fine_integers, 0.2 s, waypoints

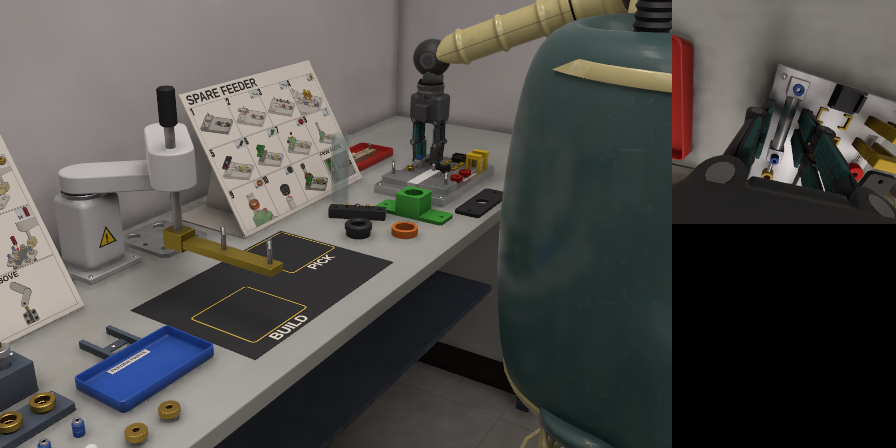R 642 -652 891, 0 0 -100, -100 2 0, 32. Base. Camera -132 960 1449, 50 -78 -38, -84 -54 0
64199,-65156,89128,21930,-22485,-29,3230,0,0,0

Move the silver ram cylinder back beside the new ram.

64131,-65213,88894,21953,-22508,-30,3230,-7,5,0
